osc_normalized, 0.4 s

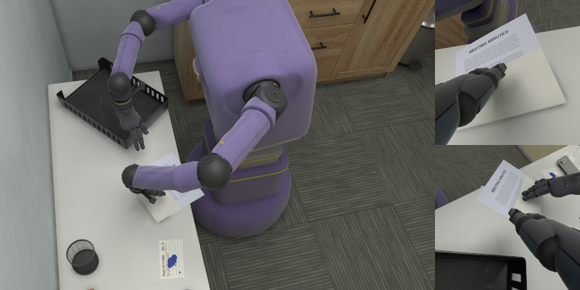R 500 69 824, 5 -33 -94, -15 93 -34, 27, tips 51 88 63, 26 130 84, 7 130 84. L 502 349 761, 30 28 -91, 64 65 41, 24, tips 51 -88 63, 26 -128 87, 7 -128 87. Camera 527 998 2125, -20 -51 -84, -97 24 8

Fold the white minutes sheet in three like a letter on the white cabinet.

[0.000, 0.000, 0.000, 0.000, 0.000, 0.000, 0.37, 0.000, 0.000, 0.000, 0.000, 0.000, 0.000, 0.000, 0.000, 0.000, 0.007, -0.252, 0.001, -0.004, 0.005, -0.795, 0.45, 0.000, 0.000, 0.000, 0.000, -0.012, -0.011, 0.000, -0.012, -0.011]
